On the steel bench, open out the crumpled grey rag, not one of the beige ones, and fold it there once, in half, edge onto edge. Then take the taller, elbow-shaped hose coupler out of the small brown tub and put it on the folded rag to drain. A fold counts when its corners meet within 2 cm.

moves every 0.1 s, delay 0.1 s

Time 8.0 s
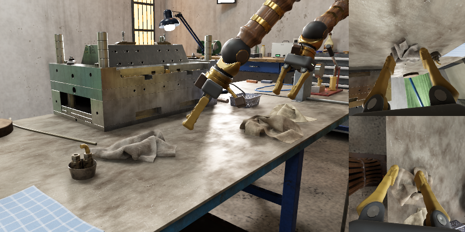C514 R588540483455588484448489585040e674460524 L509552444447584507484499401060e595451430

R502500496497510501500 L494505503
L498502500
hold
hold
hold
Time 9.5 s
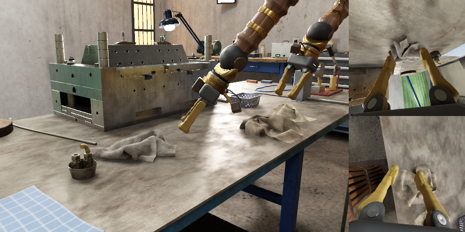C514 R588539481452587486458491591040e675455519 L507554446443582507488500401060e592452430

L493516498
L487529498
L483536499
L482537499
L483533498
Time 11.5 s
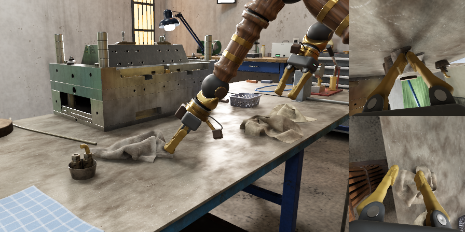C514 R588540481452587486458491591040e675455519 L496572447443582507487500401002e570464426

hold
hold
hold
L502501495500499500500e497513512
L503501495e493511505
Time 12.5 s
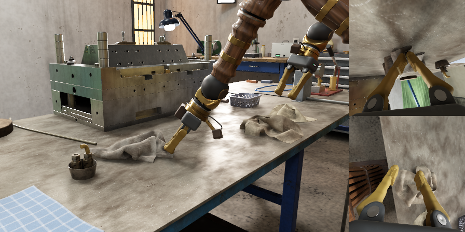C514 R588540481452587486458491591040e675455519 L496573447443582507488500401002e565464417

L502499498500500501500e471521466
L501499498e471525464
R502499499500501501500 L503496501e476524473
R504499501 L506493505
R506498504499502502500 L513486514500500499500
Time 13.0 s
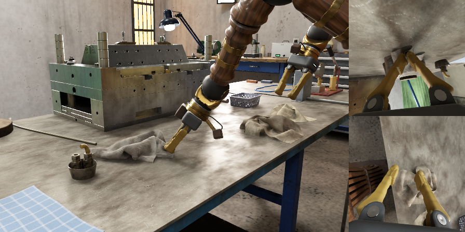C514 R588539482451586487459491591040e675454519 L496572448443582507488500401002e554469397

R509498508498504502500 L521478524
R511498511497505503500 L527471531500500498500
R512498512497505504500 L531467535500500498500
R512497513497505504500 L532465538500500497500
R513498513497506504500 L533465539500500497500
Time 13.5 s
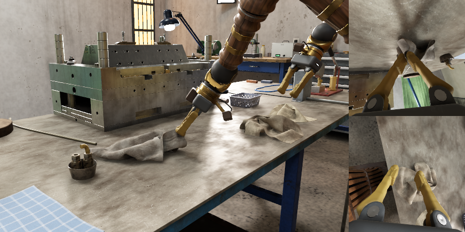C514 R592539486447584487465493593040e680453520 L506562459445583507488500401002e559464401

R513498513497506504500 L533465539500500497500
R513498513497506504500 L533465538500500497500
R513498513497506503500 L532464538
R512498512497505503500 L530463537501501498500
R510499509498504503500 L527459533502501498500
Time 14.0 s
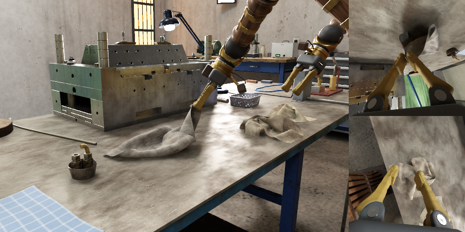C514 R597538493442580487473496596040e689452521 L519546477448585506488500401002e567458408

R508499505499503502500 L522454529503501498500
R505500502 L517449524505501499500
R503500500500501501500 L513445520506502499500
L510442518507502500500
L509441517507502500500e505499506
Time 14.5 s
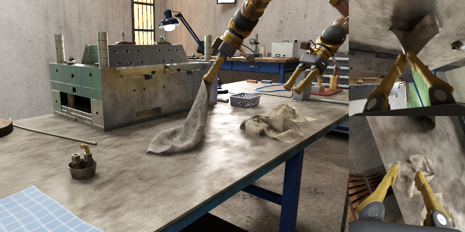C514 R599537495439579488477497597040e694451522 L527526489450586512486506401002e572454409

L509441517507502500500e505500510
L509441517507502500500e505501512
L509441517508502500500e504502515
L509441517508502500500
L510442517507502500500
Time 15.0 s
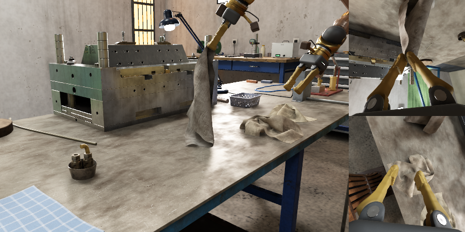C514 R599537495439579488477497597040e694451522 L531500497451584523484517403002e576450407

L509445516507502500500
L508453513506502500500
L506464509505501500500
L505477505
L503488502502500501500
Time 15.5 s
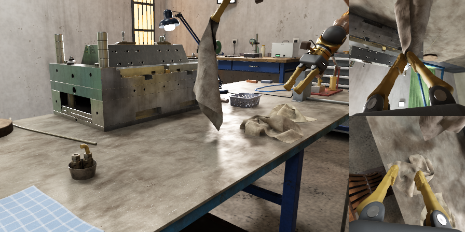C514 R599537495439579488477497597040e694451522 L534479503452582531481525405002e580449410

hold
hold
hold
hold
hold
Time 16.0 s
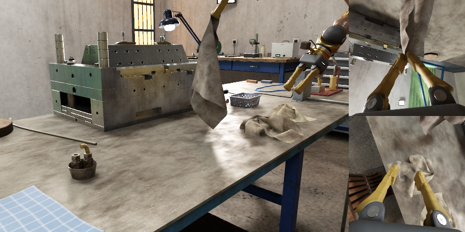C514 R599537495439579488477497597040e694451522 L534477504452581532481526405002e581448411

hold
hold
L502501498
L504504495498500498500
L507508492497500496500
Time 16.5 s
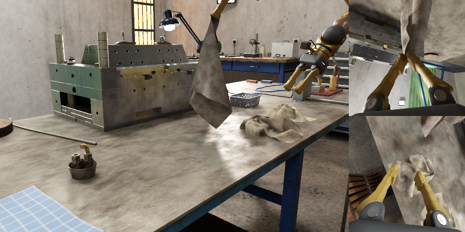C514 R599537495439579488477497597040e694451522 L534478503452582532481526405002e581448411

L512516487494500491500
L517522481491500488500
L521527476488500485500
L524530473487500484500
L526530471487500483500e487512510
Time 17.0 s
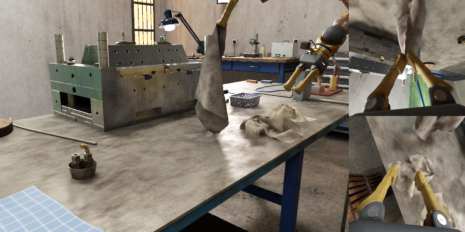C514 R599537495439579488477497597040e694451522 L540486497465591522484517403002e578449410

L525530470488500482500
L524529468489500482500
L522529467490500481500
L520528466491500481500
L517525468493500482500
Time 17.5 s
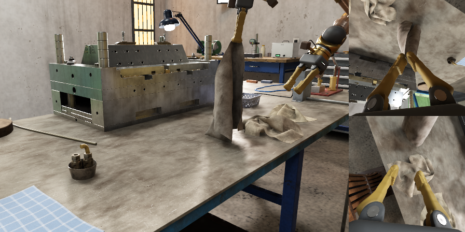C514 R599537495439579488477497597040e694451522 L550499484490599506487504401002e573451405

L513520473495500485500
L510514480496500489500
hold
L504503494
hold
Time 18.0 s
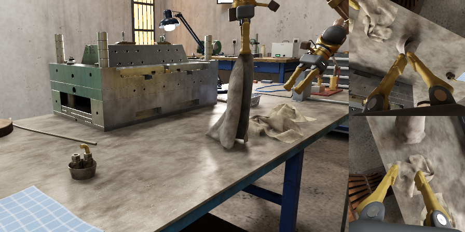C514 R599537495439579488477497597040e694451522 L554507475508600499487500401002e567455399

hold
L501499499
hold
hold
hold
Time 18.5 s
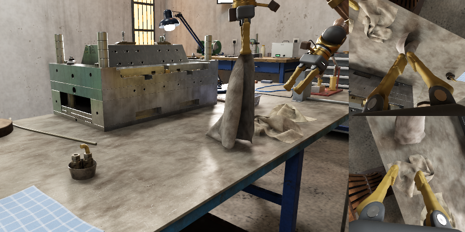C514 R599537495439579488477497597040e694451522 L554507475508600499487500401002e566455399

hold
hold
hold
hold
L496502497500498501500
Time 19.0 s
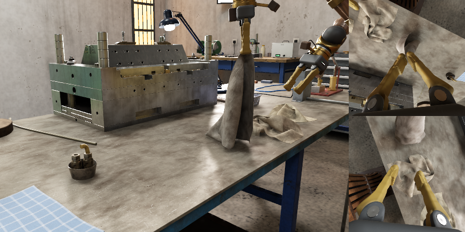C514 R599537495439579488477497597040e694451522 L554507475508600499487500401002e566455399

R501501497 L490505495500495502500
R498502495 L479511491501492505500
R493503493 L471515488501490507500e493508505
R482506487 L465518486501489508500e492509504
R471509481 L463518486502489507500e490511505
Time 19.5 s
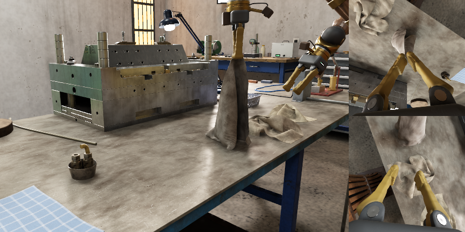C514 R598538494439579488477497597040e692451521 L546511473503600500497500400002e565456397

R461512476500500500500 L463518486502490506500
R455514473500501500505 L463519485503491506500
R454518472499502500500 L465520486503492506500
R455522471499503500500 L465521486503492506500
R456525471499504500500e440525479 L465522487503492506500
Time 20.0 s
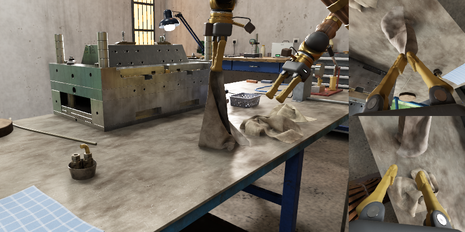C514 R579544485440579489478498598045e672452512 L530519468494600504511504401002e562459392

R457527472499505501500e443529478 L465523486504492507500
R459527472498505501500e447533481 L467522487504493507500
R462526474498505501500e453535485 L469521487504494507500
R470520479 L476516490503495505500
R479515485499503501500e473530501 L483512492502496504500
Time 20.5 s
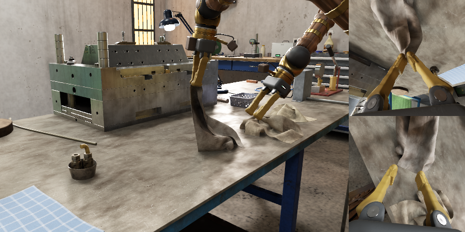C514 R560555474440579491485500599045e650460501 L515529463484598508520511403002e558463388

R490508492 L492506495
hold
hold
hold
hold
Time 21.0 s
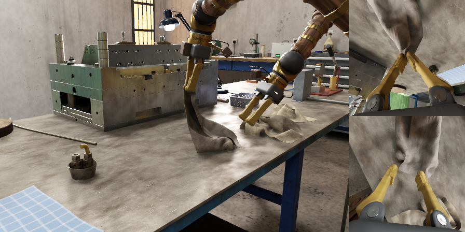C514 R556558471439579491487500599045e645465499 L511532462481598509522513403002e557465386

hold
hold
R503500499 L502498499
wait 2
R503501499
hold
L501499498
R502501498500500500487
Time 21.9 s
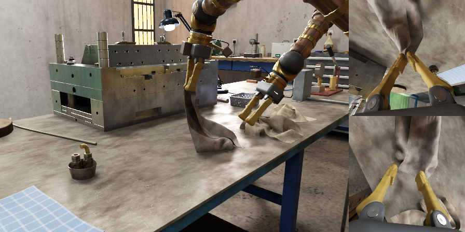C514 R556557472439579491487500599045e645465499 L511532462481598509522513403002e557465387

R499505498500502500500e491518511
R494511498500505500500e486526513
R488519497501509501500e479538513
R483526497501512501500e474547512
R484529497501512501500e475550511
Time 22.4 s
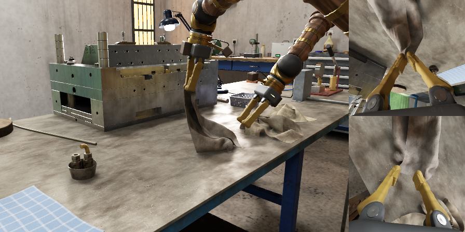C514 R553561472439579495492500600032e642470501 L511532462481598509522513403002e557465387

R488528497500509501500e479547510
R494525498e485542512
R498522499500502500500e489535510
R501517499500501500500
R502512499
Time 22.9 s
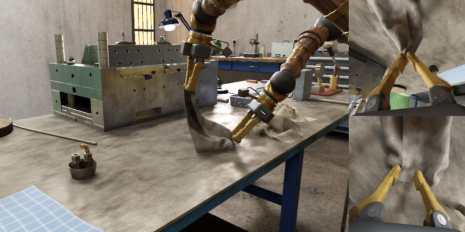C514 R547573471438579502504500600032e634487504 L511532462481598509522513403002e557465386

hold
hold
hold
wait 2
R503502499500500500490
R503504499500499500490
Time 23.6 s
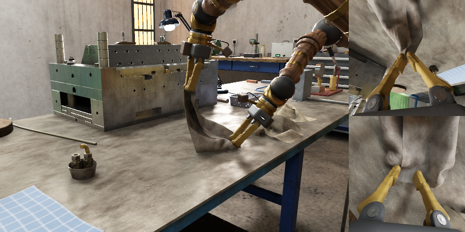C514 R547575471438579502504500600032e634488505 L511532462481598509522513403002e557465387

R503504499500500499490
R503504499500500499490
R502504499500500499490
R502504499500500500490
R502504499500500500491
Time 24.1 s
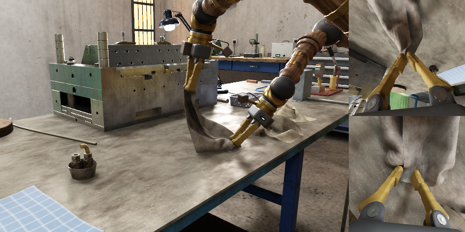C514 R548576471438579502503500600017e634488505 L511532462481598509522513403002e557465387

R502504499500501500494
hold
hold
R502504498500500499500
hold
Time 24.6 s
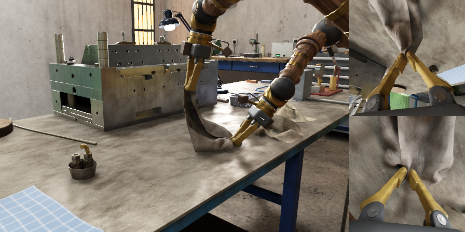C514 R547576471438578503504500600004e633489505 L511532462481598509522513403002e557465387

hold
hold
R502496502500498500500 L499497501500499500500
R501487505501496500500 L497494504499498500500
R499470512502492500500 L493489509499497501500
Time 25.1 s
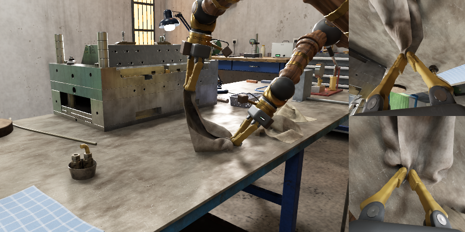C514 R547575472438579502503500600004e633489505 L511531462481598509523513404002e557465387

R498455517502488500495 L491485514498497501500
R497444522503486500500 L488483517498496502500
R496439524503485501500 L487482519498496502500
R495437525503484501500 L486481519498495502500
R495438525504484501500 L486480519499495502500
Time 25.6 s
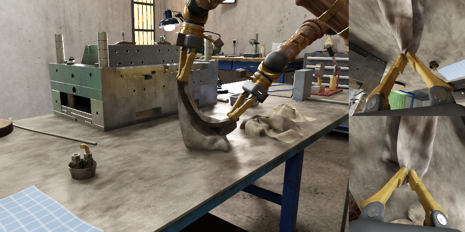C514 R545555480439579494485496599002e641479511 L505525469479598504528510405002e557465397

R495441529504486501500 L485482522501495504500
R495444533504489501500 L482484525505496507500
R494448539505493501500 L478485530511496511500
R492452544505496501500 L474485534516496514500
R491454547506498502500 L471485537520496517500
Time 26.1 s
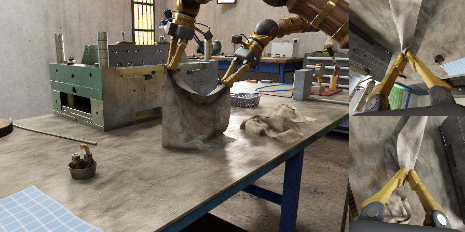C514 R542530495439578489469490594002e650479522 L497518481471595509533519408002e558468410

R491456548506499502500 L471485539522496518500e499517527
R492457548506500502500 L472486538521497518500e499518527
R493460544505500502500 L474486535520497517500e498520528
R495469535504500502500 L480488528517498514500
R497478524 L486491519512498510500
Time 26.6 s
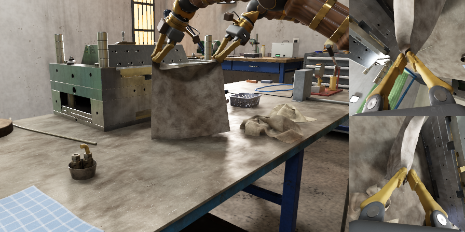C514 R538512516438578494468482593002e650479522 L484512498448579533529552420002e559469415

R500488513502500501500 L494495509507499506500
hold
hold
R503499498 L503498497501500501500
L503499497
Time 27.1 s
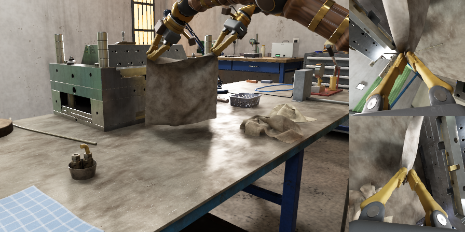C514 R537508521437577495468480593002e648479520 L481510502443572539526561425002e559470417

hold
hold
hold
hold
R503499497
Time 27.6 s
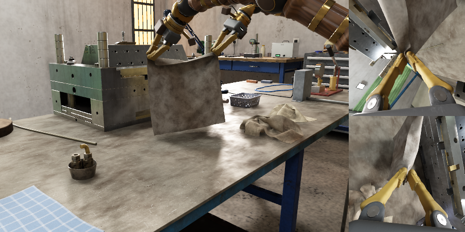C514 R537507521437577495468480593002e648479520 L480510502443572539526561425002e559470416

hold
hold
hold
hold
hold
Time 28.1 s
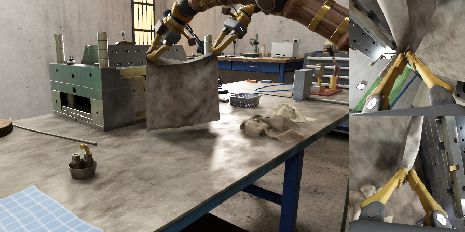C514 R536507521437577495468480593002e648479520 L480510502443572539526561425002e559470416

hold
hold
R504500497 L504500496
R506501491499500500500 L506501491497501498500
R509502484 L508504483493502495500
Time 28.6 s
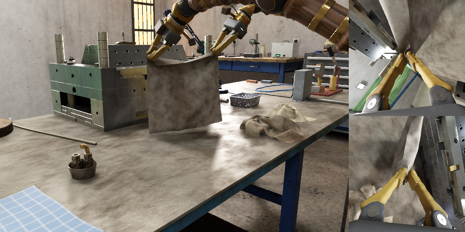C514 R537508520437577495468480593002e648479520 L481510502443573539526560425002e559470416

R513507475498501500500 L512509473489503491500
R515512468498501500500 L514516465486504488500
R515520463497500499500 L516522460484504486500
R515525462497500499500 L516527459484504485500
R514530462496500498500 L516531460484504485500
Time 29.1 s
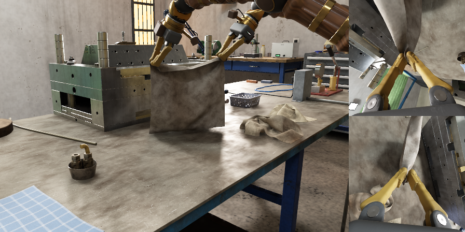C514 R541513509437578493469483593002e652476523 L485516490457586527530542414002e557471412

R515532462494500498500 L516533460486503486500
R515535462494499497500 L516534461490502489500
R515537462494499498500 L514536461495501494500
R514539462494500498500 L514536462500500498500e491506477
R514539462494500498500 L514537462502500500500
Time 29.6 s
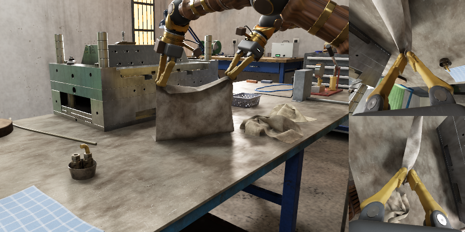C514 R546528493439578487468491594002e653477524 L490532474472595515531524408002e553473404

R514540463494500498500 L514536463503500501500
R514540463494500498500e486515496 L514537463504500501500
R515542462494500498500 L514538462504500501500
R515542461494500498500 L515539461505500501500
R516544460494499498500 L515540461504500501500
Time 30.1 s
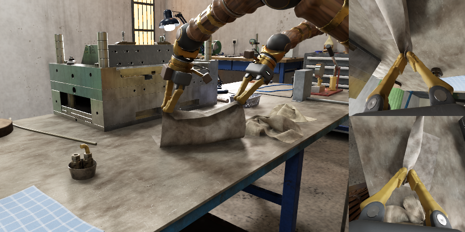C514 R552546477442579480468501595002e650478522 L495548459471594520531529409002e552472385

R515543460494499498500 L515539461504500501500
R516539460494500498500 L515535462503500501500
R517535459494500497500 L515530463e497511484
R517531461494500497500 L514526464501500501500e498509489
R515529465494500498500 L512524468
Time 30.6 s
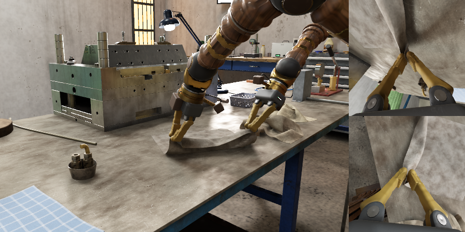C514 R557563460445579472468511594002e642481515 L501564443470592525530534411002e552476369

R511527478495500498500 L509523478
R507524491496500499500 L505522488
R503519501 L503519496
R502514506 L501514500
R502508504 L501507500
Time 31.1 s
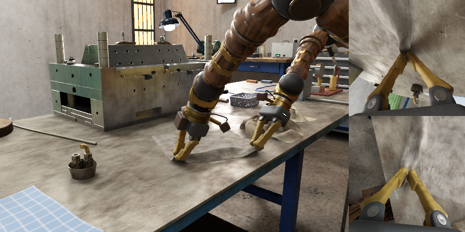C514 R559574455446578467468517593002e638488513 L503574436469592525530535411002e551478365

L501503500500500500500
R504502499 L502500499
hold
hold
R504500498500500500533 L502498498500500500533
R504500497 L502497497
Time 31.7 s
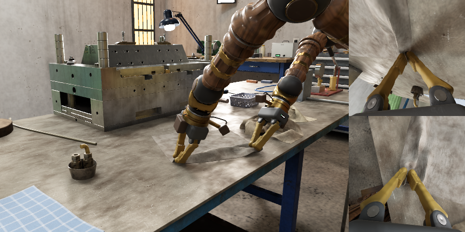C514 R559575456446578467468517593002e638490514 L503576437469592525530534411002e551479367

R504499497 L502497496
R504498498 L503497494
R503495498 L504496490
R503487499 L504489489
R503476501501500500500 L504476493499500500500
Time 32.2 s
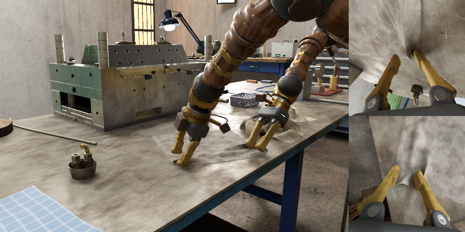C514 R559574456446578467468517593035e638489513 L503574436470592525530535411034e551479365

R501468507502500500510 L502466503498500499510
R497468519505500499500 L498465519495500496500
R494473532507500498500 L495469535493500494500
R491480543509500497500 L493475549491501492500
R490486549509500497500 L493480557491501491500
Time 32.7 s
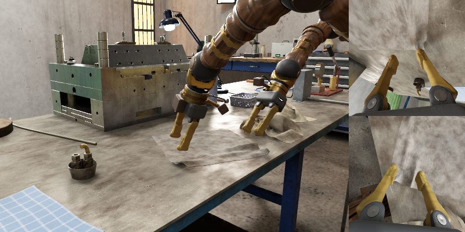C514 R557562462447580471468513594045e642482515 L503562440473594521532529410045e553475367

R490489551509500497500 L494483558491502490500
R490490548509500497500 L495485555491502491500
R492492539508500497500 L497488544493501493500
R495493527506500498500 L499491531495501495500
R498496514 L500495516
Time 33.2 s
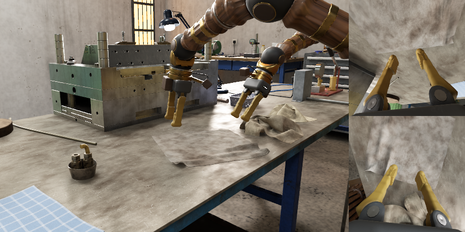C514 R553557483451585481468503595045e646485522 L499555464486599507532511406045e549477397

R500498505
R501499501501500500500 L501498500
hold
hold
hold
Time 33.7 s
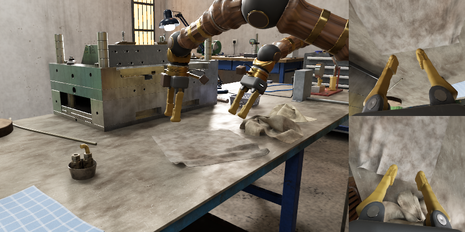C514 R552556487452587484468500595045e647486523 L499554469489599505532508406045e549479403

hold
hold
L501499498
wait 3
R504504494500501500500 L501506494498500502500
R506511489500502500500 L499514490496501504500
R510521481500503500500 L498526484493502507500
R512528476500504500500 L497535481491504509500
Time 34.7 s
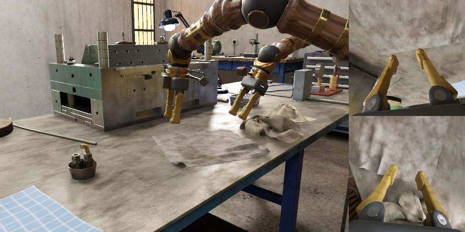C514 R552558486452587484469500595045e646485522 L498556468487599503532507405045e549479403

R512531477500504500500 L497539481492504509500e497517523
R510531481 L497537485493503507500
R507528488501502500500 L499531490496502505500
R505525493 L501525494
R503518497 L502518497
